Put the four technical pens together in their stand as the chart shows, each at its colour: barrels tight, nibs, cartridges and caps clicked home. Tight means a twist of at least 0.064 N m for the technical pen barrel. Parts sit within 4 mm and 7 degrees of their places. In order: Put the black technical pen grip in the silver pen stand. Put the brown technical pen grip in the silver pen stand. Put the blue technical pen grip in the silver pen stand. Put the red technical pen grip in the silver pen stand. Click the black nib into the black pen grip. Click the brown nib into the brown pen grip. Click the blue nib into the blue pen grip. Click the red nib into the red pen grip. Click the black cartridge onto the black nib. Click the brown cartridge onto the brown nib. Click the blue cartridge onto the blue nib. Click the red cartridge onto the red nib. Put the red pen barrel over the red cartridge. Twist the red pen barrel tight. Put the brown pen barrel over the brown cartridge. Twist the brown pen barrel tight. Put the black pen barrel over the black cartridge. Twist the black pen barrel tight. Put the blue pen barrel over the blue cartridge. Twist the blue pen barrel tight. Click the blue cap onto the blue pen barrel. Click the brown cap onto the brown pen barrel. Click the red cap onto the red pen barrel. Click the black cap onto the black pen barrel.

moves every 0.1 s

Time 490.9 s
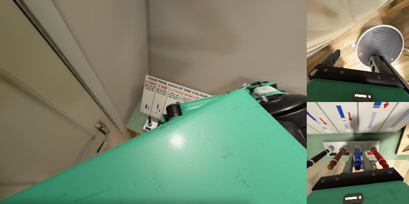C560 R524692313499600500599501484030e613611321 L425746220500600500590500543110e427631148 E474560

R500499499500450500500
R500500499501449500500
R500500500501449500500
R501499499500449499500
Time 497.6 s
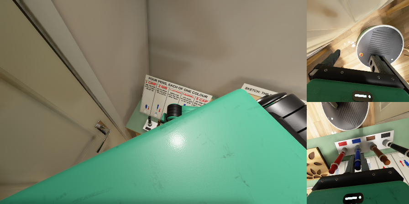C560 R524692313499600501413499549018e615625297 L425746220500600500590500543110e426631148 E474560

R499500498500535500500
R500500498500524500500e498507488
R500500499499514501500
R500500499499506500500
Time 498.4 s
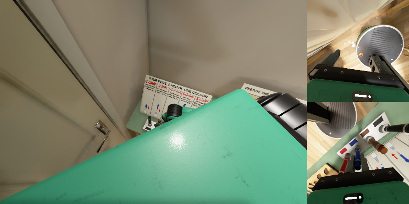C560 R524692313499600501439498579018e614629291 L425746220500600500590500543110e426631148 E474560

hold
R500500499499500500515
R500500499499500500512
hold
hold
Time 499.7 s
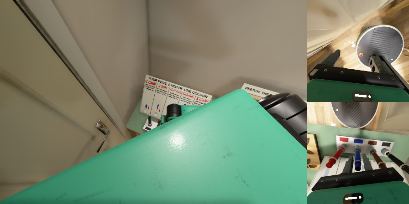C560 R524692313499600500400499501030e615622305 L425746220500600500590500543110e426631148 E474560

R500499499500446500500
R500499499500446500500
R500499499501446500500e497485523
R500499499501446500500
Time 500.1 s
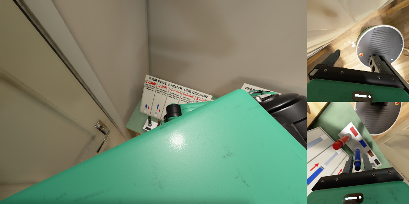C560 R524692313499600500428500430030e614616314 L425746220500600500590500543110e426631148 E474560

R500499499500446500500
R501499499500446500500
R501499499500446500500
R500499499500446500500
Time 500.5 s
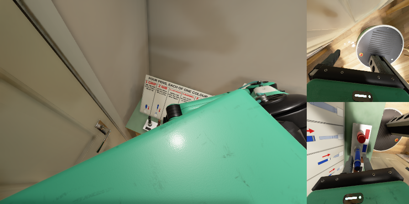C560 R524692313499600500499500400030e613611322 L425746220500600500590500543110e427631148 E474560

R499499499500446500500
R499499499500445500500
R500499499501445500500e492487517
R501499499501446500500
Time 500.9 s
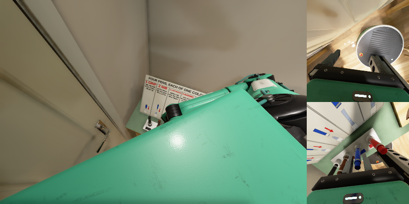C560 R523692313499600500564500423030e610606328 L425746220500600500590500543110e427631148 E474560

R500499499500447500500
R500500499500446499500
R500499499500446500500
R500499499500446500500
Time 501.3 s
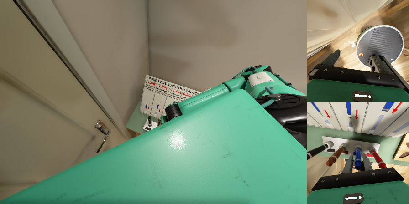C560 R523692313499600500600501501030e607601334 L425746220500600500590500543110e427631148 E474560

R500499499501446500500
R500500499501446500500e488488516
R500499499501446500500e487486517
R500499499501446499500
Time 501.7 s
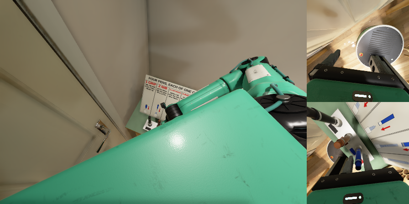C560 R523692313499600501570500571030e602596341 L425746220500600500590500543110e427631148 E474560

R500499499500446499500
R500500499500446499500
R500499499500450500500
R501499499501456500500
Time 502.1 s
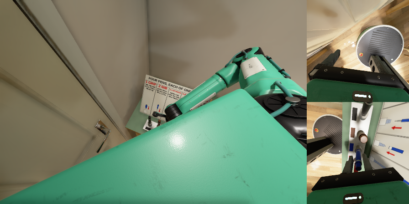C560 R523692312499600500501500600030e596591347 L425746220500600500590500543110e427631148 E474560

R500499499501465500500
R500500499500475500500
R500500499500486500500
R500499499500494500500
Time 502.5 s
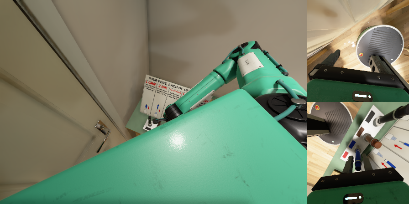C560 R524692312499600501463499593030e593587350 L425746219500600500590500543110e427631148 E474560

R500499499
hold
hold
hold
R500499499500500500471
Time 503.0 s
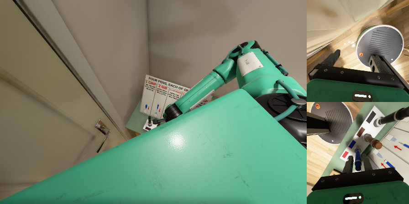C560 R523692312499600500461499592030e593587350 L425746219500600500590500543110e427631148 E474560

R501499499
R501499500
hold
R501499500500506500500
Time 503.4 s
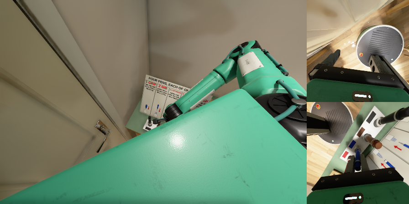C560 R524692313498600500462499592017e593587350 L425746220500600500590500543110e427631148 E474560

R500499500500515499500
R500499500500526499500
R501500499501536500500
R501500499501543500500
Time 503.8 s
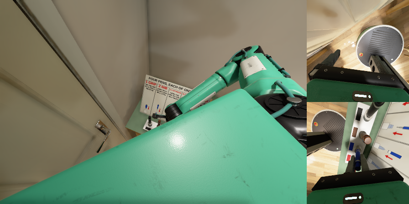C560 R524692313499600501504499600017e597590347 L425746220500600500590500543110e427631148 E474560

R501500499500549500500
R501500499499553500500e513511487
R501500499499554500500
R501500498499554500500
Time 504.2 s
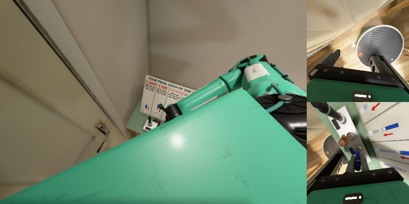C560 R523693313499600501571500570017e602596341 L425746219500600500590500543110e427631148 E474560

R501500498499554500500
R500500498499555500500
R500500497499555500500
R500500497499554501500
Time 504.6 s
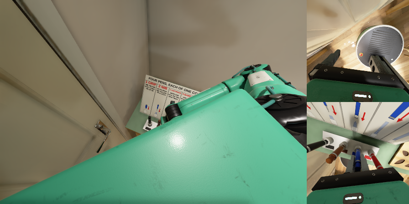C560 R524693313500600501600500507017e606601334 L425746220500600500590500543110e427631148 E474560

R500500497499553501500e508510487
R499500497499554501500e507509488
R499500497499554501500
R498500497499555501500
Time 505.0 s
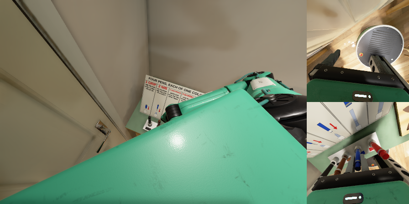C560 R524693313500600501569500427017e609606329 L425746220500600500590500543110e426631148 E474560

R498499498499554502500
R498499498499554502500
R498499498499554502500
R498499498500554501500
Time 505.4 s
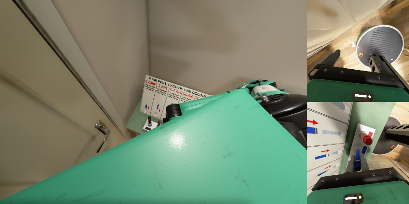C560 R524693313500600500497500400017e612611322 L425746220500600500590500543110e426631148 E474560

R498499498500555501500e504511485
R498499499500555501500
R498499499500554501500
R498499499500554501500
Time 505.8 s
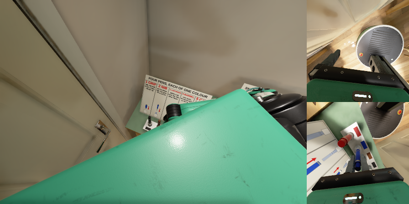C560 R524692313500600500427500432017e614615315 L425746220500600500590500543110e426631148 E474560

R498499500500555501500
R498499500500554501500
R498500500501553501500
R499500500501554501500
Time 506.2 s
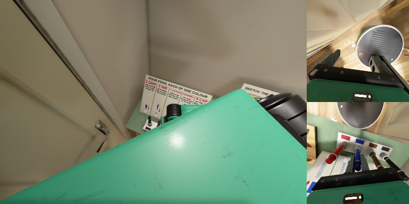C560 R524693313499600500400499505017e615621306 L425746220500600500590500543110e426631148 E474560

R499499500501555501500e500514475
R499499500500551500500e499513477
R499500500500544500500
R500500499500535500500
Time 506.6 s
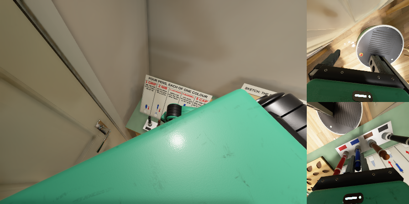C560 R524693313499600500422499563017e614627295 L425746220500600500590500543110e426631148 E474560

R500500499501525500500
R500499499500515500500
hold
hold
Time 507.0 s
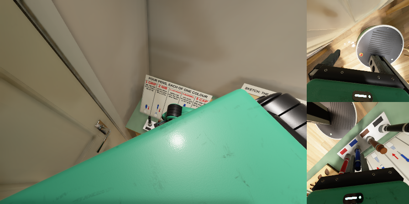C560 R524693313499600500440499580017e614629291 L425746220500600500590500543110e427631148 E474560

hold
hold
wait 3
R500499499500500500514
R500499499500500500512
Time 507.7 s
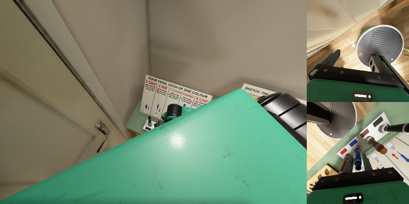C560 R524692313499600500440499580029e614629291 L425746220500600500590500543110e427631148 E474560

hold
hold
R500499500500495500500
R500499500500485500500
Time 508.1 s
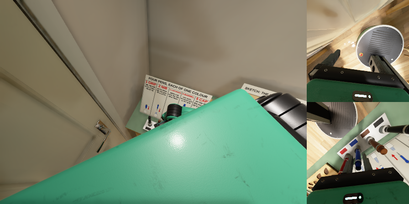C560 R524692313499600500436499577029e614629291 L425746220500600500590500543110e427631148 E474560

R500499500500474500500
R501500500501464500500
R501500500501456500500
R501500499500450500500
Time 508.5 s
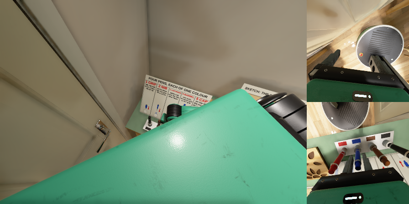C560 R524692313499600501405499531029e615625299 L425746220500600500590500543110e426631148 E474560

R500499499500447500500
R500499499500447500500
R500499499500446500500
R500499499500446500500e498485524
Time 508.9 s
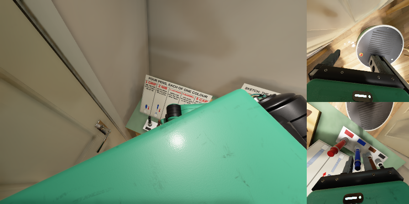C560 R524692313499600500411499455029e615619309 L425746220500600500590500543110e427631148 E474560

R500499499501446500500e497485523
R500500500501446500500
R500500499500446500500
R500499499500446500500
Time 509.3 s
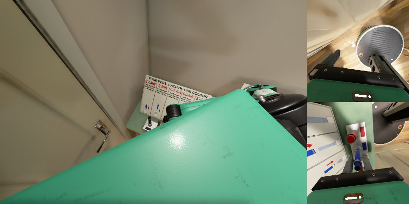C560 R524693313499600500469500405029e613613318 L425746220500600500590500543110e427631148 E474560

R500499500500446500500
R500499500500446500500
R500499499500446500500
R500499498500446500500
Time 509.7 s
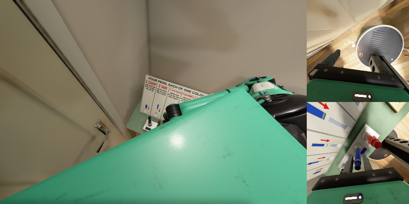C560 R524693313499600500546500411029e611609325 L425746220500600500590500543110e427631148 E474560

R500499499501446500500e493488517
R500499499501446500500e492487517
R500499499500446500500
R500499499500446499500
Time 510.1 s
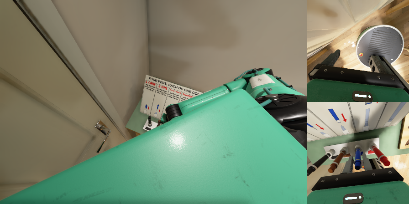C560 R523693313499600500595501470029e608604331 L425746220500600500590500543110e427631148 E474560

R500499499500446500500
R500499499500445500500
R500499499501446500500
R500500499501446500500
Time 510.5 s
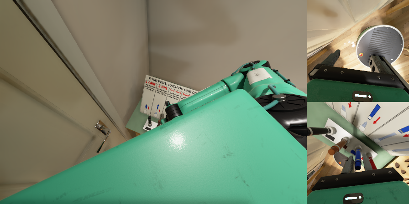C560 R523693313499600501588501547029e605599337 L425746220500600500590500543110e427631148 E474560

R500500499501446500500e487487517
R500499499501446499500
R500499499500446499500
R501499499500445499500
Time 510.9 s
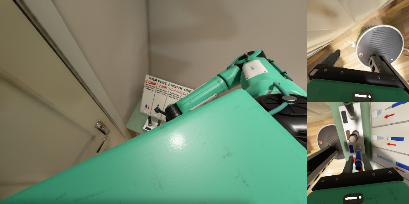C560 R524692313499600500528500596029e599593344 L425746220500600500590500543110e427631148 E474560

R501499499500450500500
R501499499501456500500
R500499499501465500500
R500499499500475500500
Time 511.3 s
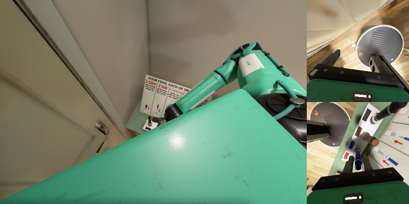C560 R524692313499600501474499596029e594588349 L425746220500600500590500543110e427631148 E474560

R500499499500486500500
R500500499500494500500
hold
hold
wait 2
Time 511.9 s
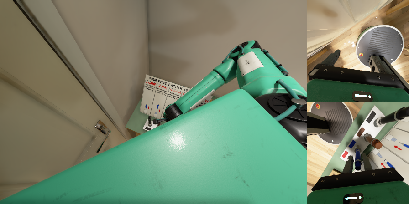C560 R524692313499600500461499592029e593587350 L425746219500600500590500543110e427631148 E474560

R500499499500500500471
R500499500
hold
hold
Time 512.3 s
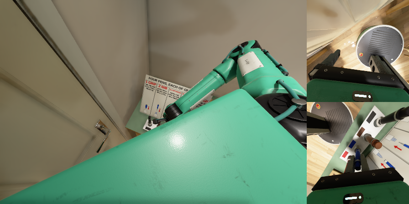C560 R524692313499600500461499592018e593587350 L425746220500600500590500543110e427631148 E474560

R500499500501506500500
R500499500501515500500
R500499500500526500500
R501500500500536500500
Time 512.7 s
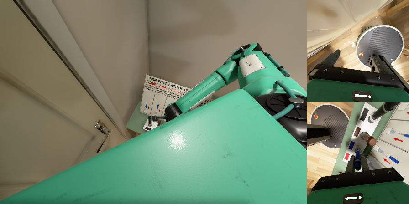C560 R524692313499600500487500599018e595589348 L425746220500600500590500543110e427631148 E474560

R501500499500545500500
R501500499500550500500
R500500499500553500500e512512487
R500500499500555500500
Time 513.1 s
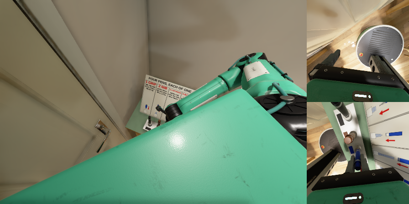C560 R523692313499600501557500582018e601595342 L425746220500600500590500543110e426631148 E474560

R500499498499555500500
R500499498499554501500
R500500498499555501500
R500500498499555501500
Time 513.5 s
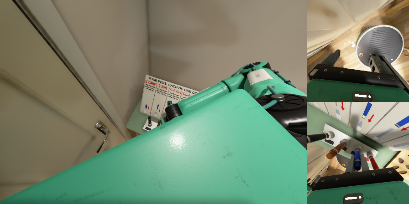C560 R524693313500600501599500516018e605600336 L425746220500600500590500543110e426631148 E474560

R500500498499555501500
R499499498499555501500
R499499498499555501500e507510488
R499500498499555501500e506509488
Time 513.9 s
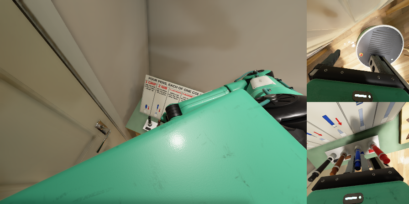C560 R524692313500600500580500440018e609605330 L425746220500600500590500543110e426631148 E474560

R499499498499555501500
R499499499500555501500
R499499499500550501500
R498499499500539501500
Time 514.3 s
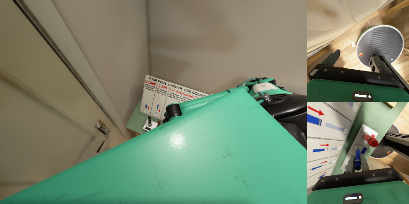C560 R524693313500600500518500402018e612609324 L425746220500600500590500543110e426631148 E474560

R498499499500533501500
R498499499500530501500
R498499499500530501500
R498499499500530501500
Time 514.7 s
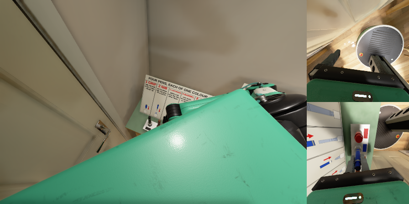C560 R524693313500600499474499403018e613612320 L425746220500600500590500543110e426631148 E474560

R499500499500530501500
R499500499500530501500
R499500499500530501500e502505492
R499499499500529500500
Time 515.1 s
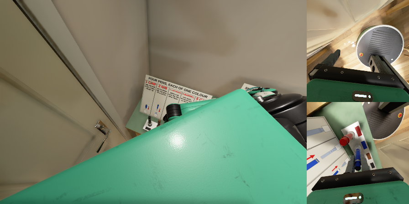C560 R524693313499600500435499424018e614615316 L425746220500600500590500543110e426631148 E474560

R499499499500529500500
R499499499500530501500
R499499499500530501500
R499500499500530501500
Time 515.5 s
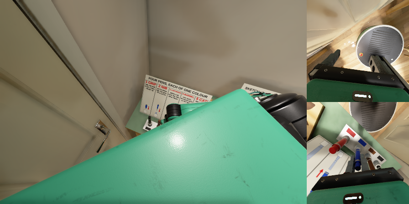C560 R524692313499600500409499458018e614618311 L425746220500600500590500543110e426631148 E474560

R499500500500530501500
R499500500500530501500
R499500499500525500500
R499500499500518500500
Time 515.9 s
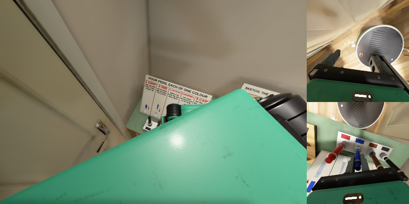C560 R524693313500600500400500496018e615621306 L425746220500600500590500543110e426631148 E474560

R500499499500491500500
hold
hold
hold
hold
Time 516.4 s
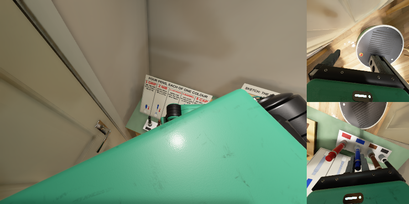C560 R524692313499600500401499485018e615620307 L425746220500600500590500543110e427631148 E474560

R500500500500503500500
R500500500500506500500
R500499499500507500500
R501499499500507500500
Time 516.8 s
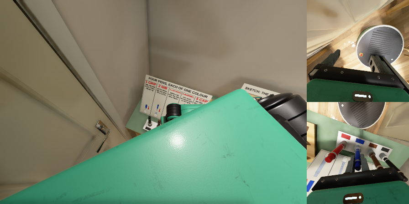C560 R524693313499600500400499492018e615621306 L425746220500600500590500543110e426631148 E474560

R500499499500506500500
R500500499500506500500
R500500499500506500500
R500499499500500500500
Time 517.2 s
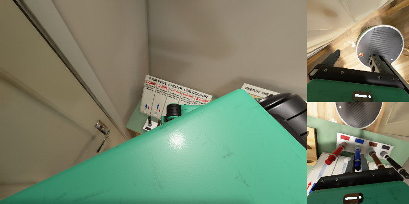C560 R524693313499600500400499501018e615622305 L425746220500600500590500543110e426631148 E474560

hold
hold
hold
hold
R500499499500500500516
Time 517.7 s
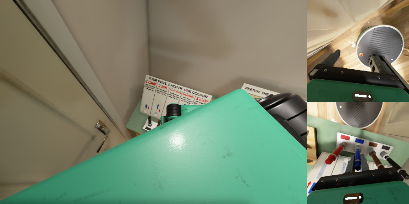C560 R524692313500600500400499498018e615622305 L425746220500600500590500543110e426631148 E474560

hold
hold
hold
R500499500
R500495500
